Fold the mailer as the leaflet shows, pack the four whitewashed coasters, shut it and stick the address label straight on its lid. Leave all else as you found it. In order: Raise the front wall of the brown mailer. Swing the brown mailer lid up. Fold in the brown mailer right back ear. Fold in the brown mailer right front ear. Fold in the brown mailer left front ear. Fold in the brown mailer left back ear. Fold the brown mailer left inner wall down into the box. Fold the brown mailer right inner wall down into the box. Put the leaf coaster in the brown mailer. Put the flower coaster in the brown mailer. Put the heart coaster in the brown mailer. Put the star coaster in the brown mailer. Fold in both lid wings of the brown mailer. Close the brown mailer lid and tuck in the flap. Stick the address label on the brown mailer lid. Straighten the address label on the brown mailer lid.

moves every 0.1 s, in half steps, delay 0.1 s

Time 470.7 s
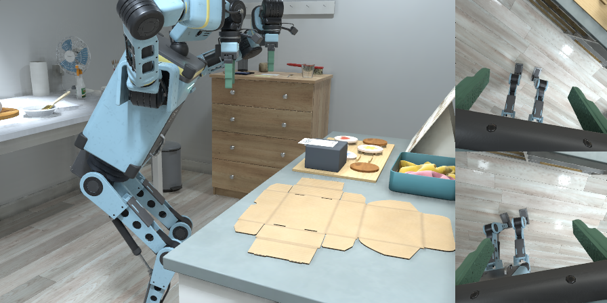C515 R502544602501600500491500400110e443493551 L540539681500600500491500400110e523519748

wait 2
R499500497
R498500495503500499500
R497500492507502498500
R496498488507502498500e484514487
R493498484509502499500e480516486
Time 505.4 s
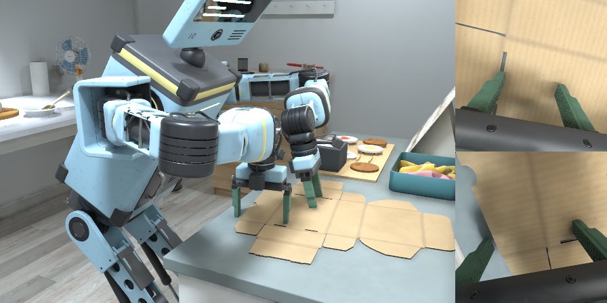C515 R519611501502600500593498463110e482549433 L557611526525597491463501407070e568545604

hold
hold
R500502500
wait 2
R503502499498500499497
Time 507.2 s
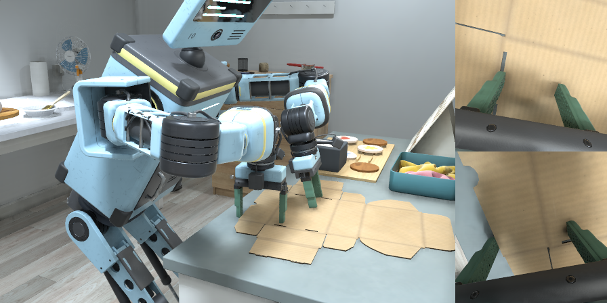C515 R519611502502600499593498463093e483549433 L557611526525596491463501407070e568545604

hold
hold
hold
hold
hold
hold
hold
hold
hold
hold
hold
hold
hold
hold
hold
hold
hold
hold
hold
hold
hold
hold
hold
hold
R505502498
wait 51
R508500497501502498497
R508494497501502498496
R510488497500500500508
R514482497501500498497
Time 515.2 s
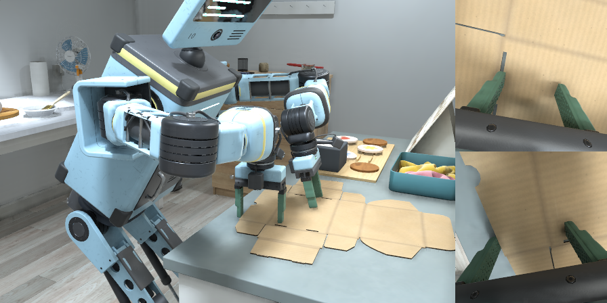C515 R519611501501600499593498463090e483548433 L557611526525596491463501407070e568545604

R514478497
R516476498
R509478499500502500497
R508478497
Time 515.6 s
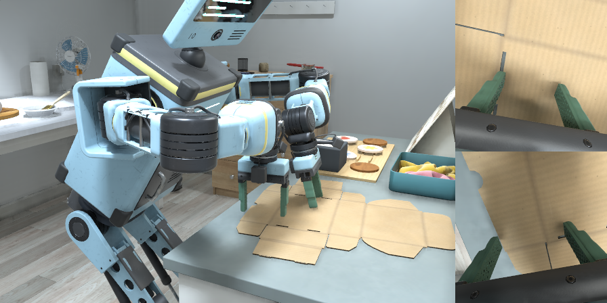C515 R521606501502600499593498463084e483546434 L557611526525596491463501407070e568545604

R510480495500500500497
R513482494
R513482494
R511484494
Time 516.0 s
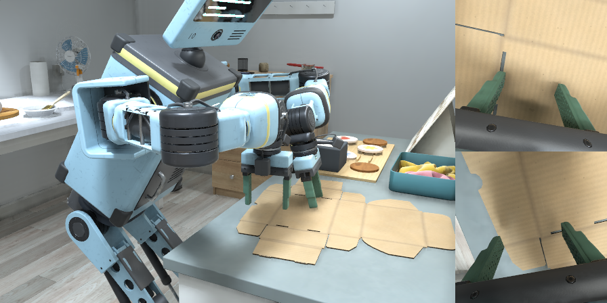C515 R523601500502600499593498463081e482544434 L557611526525596491463501407070e568545604

R508490497
hold
R503500499500500500503
hold
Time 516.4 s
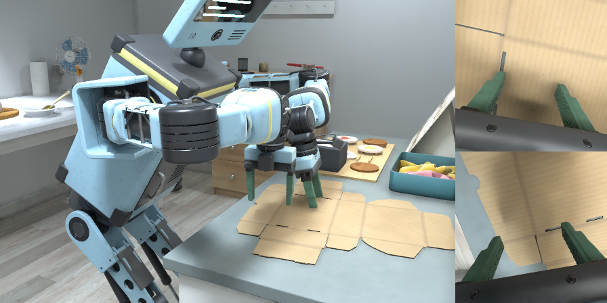C515 R524599500502600499593498463081e483543434 L557611526525596491463501407070e568545604

R503502499500500500497
hold
hold
R500500500
